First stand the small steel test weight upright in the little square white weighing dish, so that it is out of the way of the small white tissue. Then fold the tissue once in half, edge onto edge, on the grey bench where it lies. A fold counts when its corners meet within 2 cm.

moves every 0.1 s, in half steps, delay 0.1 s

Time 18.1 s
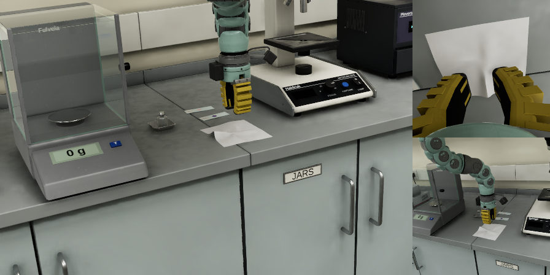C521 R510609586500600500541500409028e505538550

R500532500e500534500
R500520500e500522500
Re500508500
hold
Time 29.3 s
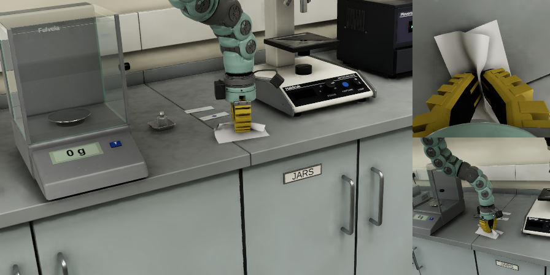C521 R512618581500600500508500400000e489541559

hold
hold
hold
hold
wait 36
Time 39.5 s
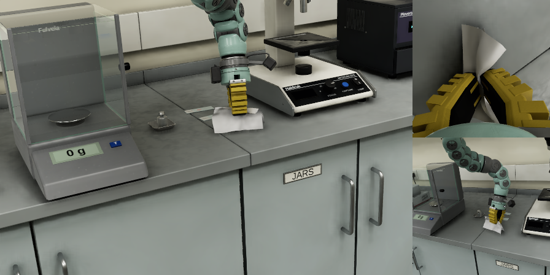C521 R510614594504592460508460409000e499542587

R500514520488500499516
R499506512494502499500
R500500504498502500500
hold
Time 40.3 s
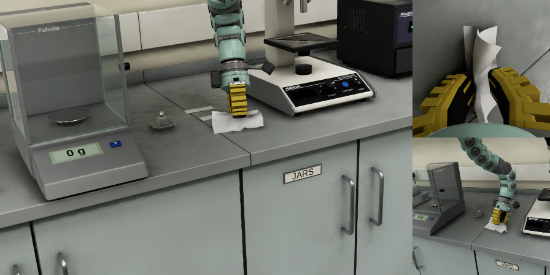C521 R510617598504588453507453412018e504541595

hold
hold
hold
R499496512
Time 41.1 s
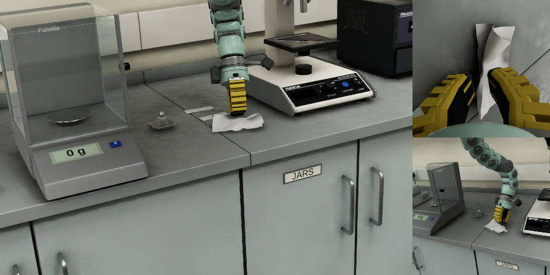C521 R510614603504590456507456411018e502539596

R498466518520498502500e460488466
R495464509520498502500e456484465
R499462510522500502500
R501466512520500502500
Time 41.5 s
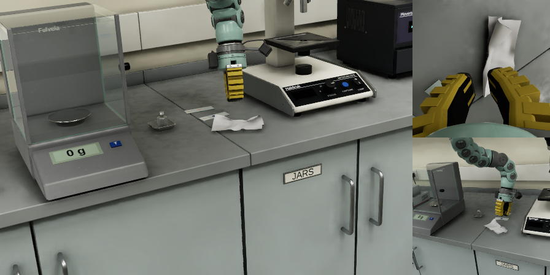C521 R509606607503595469508469405018e494536589

R499476506514500502500
R498484504510500501500
hold
R500500500
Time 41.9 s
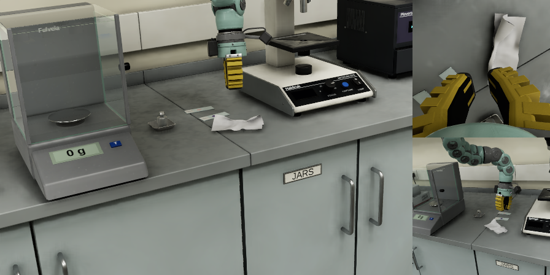C521 R509601608501598480508480402018e491534585

hold
hold
R499506494502502500508
R501512488508506499500
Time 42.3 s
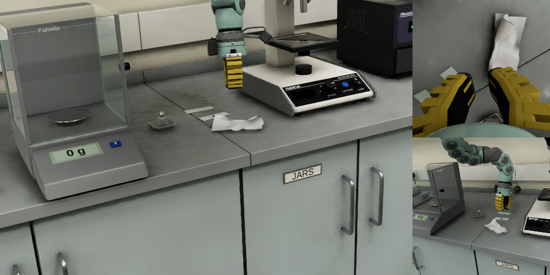C521 R509601608502598480508480402018e491535585

R500522480514510500500
R501528476518512500500
R501532470518514500500
R501530474518514500500
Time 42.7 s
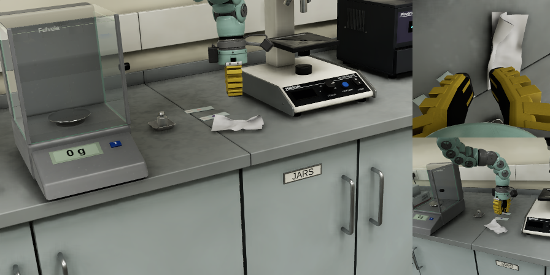C521 R509606603500599490501490401028e490537576

R502522480516512500500
R500512486512508501500
R501506494506504499500
hold
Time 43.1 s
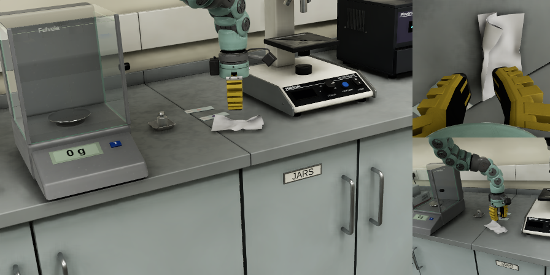C521 R510610599500600500493500400028e489538571

R500500500
hold
R500502500500500500495
R498512498500504500500
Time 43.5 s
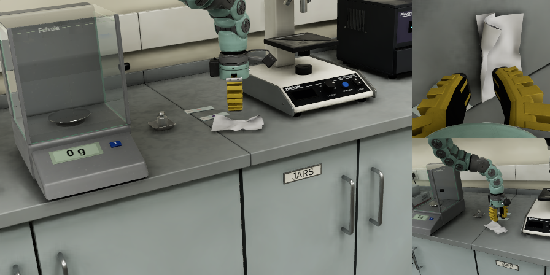C521 R510610599500600500493500400028e489538571

R498524496500506500500e499506506
R498530496500506500500
R496528496500506500500
R498524498
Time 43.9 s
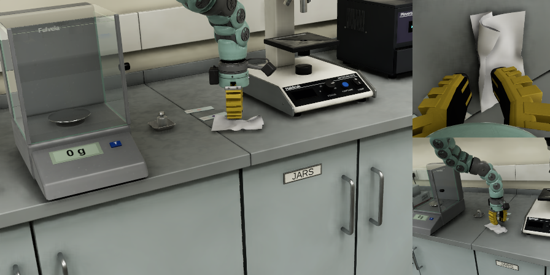C521 R509616598500600499488499401024e489540572

R498520500
R502512500
hold
hold
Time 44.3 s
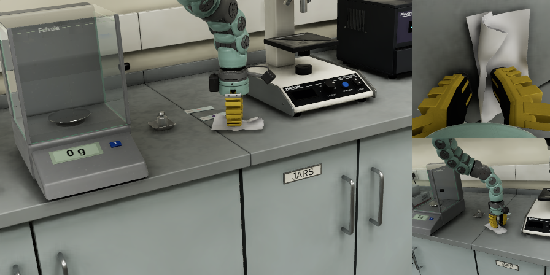C521 R509619598500600500488500401024e491542572

R498500500500500500476
hold
R500500502
hold
hold
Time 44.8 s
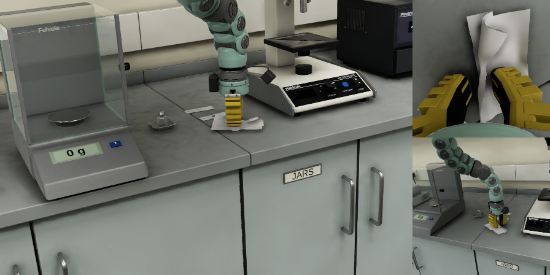C521 R509619599500600500488500401021e491542573

hold
hold
hold
hold
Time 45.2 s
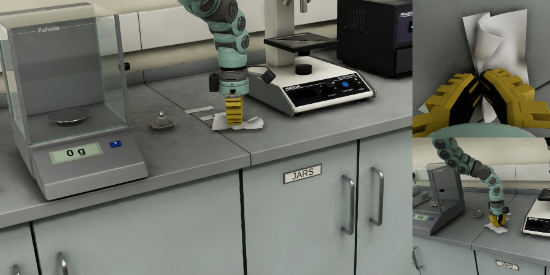C521 R509619599500600500488500401001e491542573

hold
hold
hold
hold
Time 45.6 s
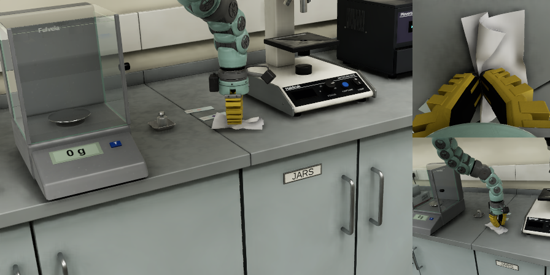C521 R509619599500600500488500401000e491542573

hold
R500500502
hold
hold
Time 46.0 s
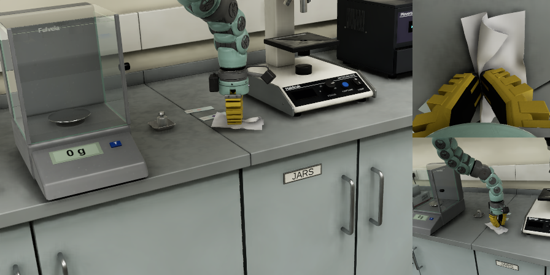C521 R509619599500600500488500401000e491542573

R500498500
hold
R500494502
R500488502
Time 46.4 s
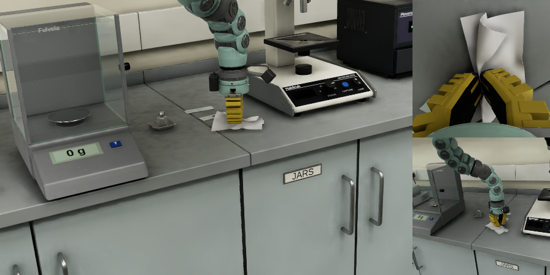C521 R509619599500600500488500401000e491541573

R500484502
R500484502
R500490502
hold
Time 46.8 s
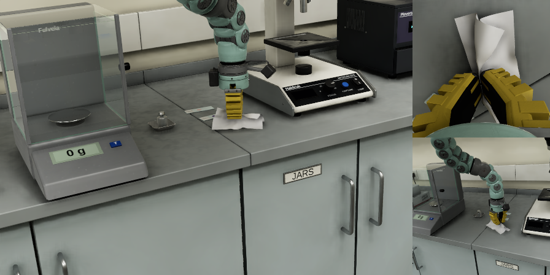C521 R509615599500600500488500401000e489540572

hold
hold
hold
hold
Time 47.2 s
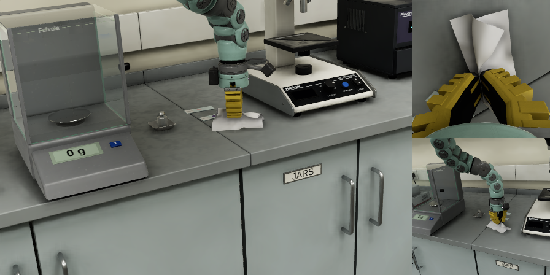C521 R509615599500600500488500401000e489540572

hold
hold
hold
hold
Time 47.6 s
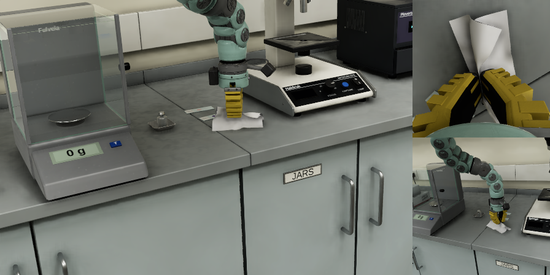C521 R509615599500600500488500401000e489540572

hold
hold
hold
hold
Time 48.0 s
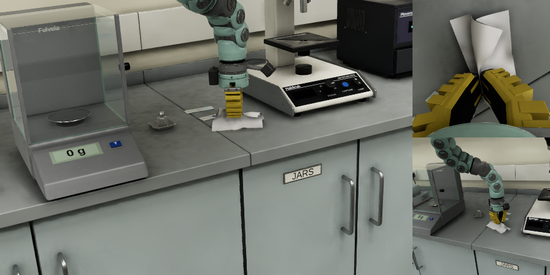C521 R509615599500600500488500401000e489540572

hold
hold
hold
hold
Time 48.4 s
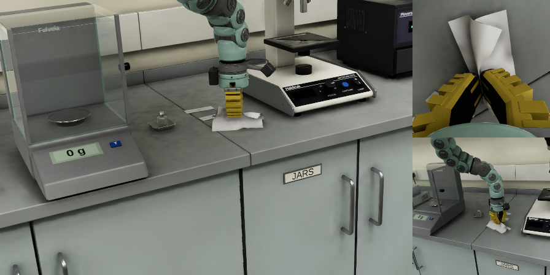C521 R509615599500600500488500401000e489540572

hold
hold
hold
hold
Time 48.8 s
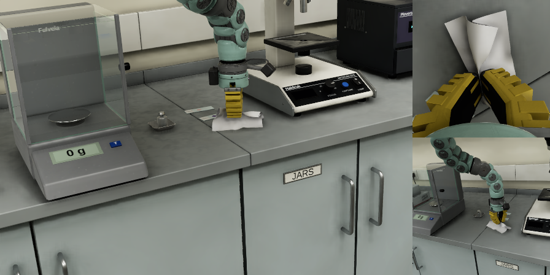C521 R509615599500600500488500401000e489540572

hold
hold
hold
hold
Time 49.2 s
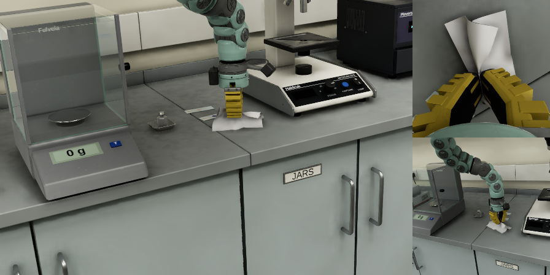C521 R509615599500600500488500401000e489540572

hold
hold
hold
hold
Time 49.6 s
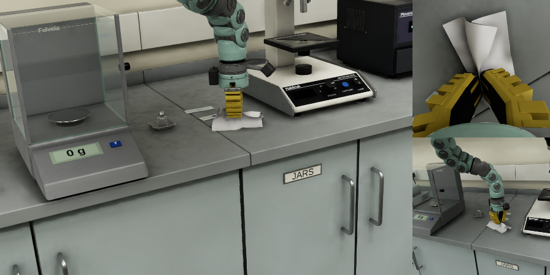C521 R509615599500600500488500401000e489540572

hold
hold
hold
hold
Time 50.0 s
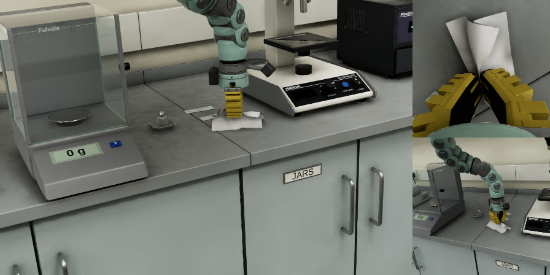C521 R509615599500600500488500401000e489540572

hold
hold
hold
hold
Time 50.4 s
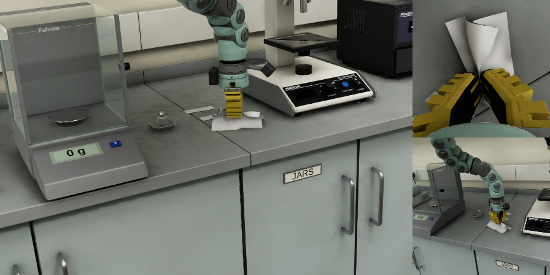C521 R509615599500600500488500401000e489540572

hold
hold
hold
hold
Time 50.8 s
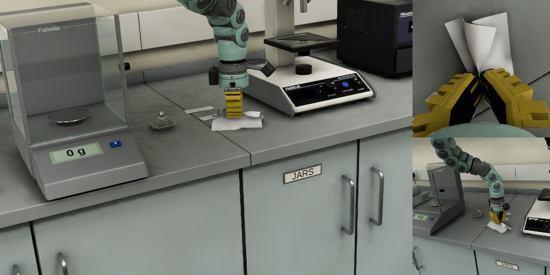C521 R509615599500600500488500401000e489540572

hold
hold
hold
hold
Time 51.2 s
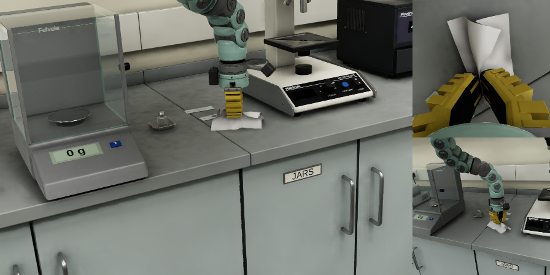C521 R509615599500600500488500401000e489540572

hold
hold
hold
hold
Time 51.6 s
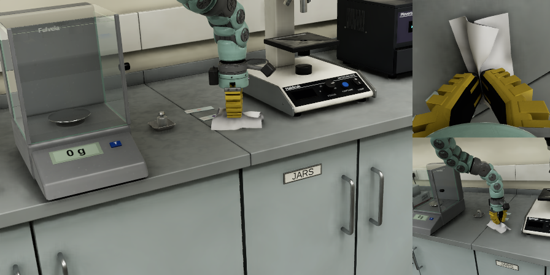C521 R509615599500600500488500401000e489540572

hold
hold
R500488502
R500474502
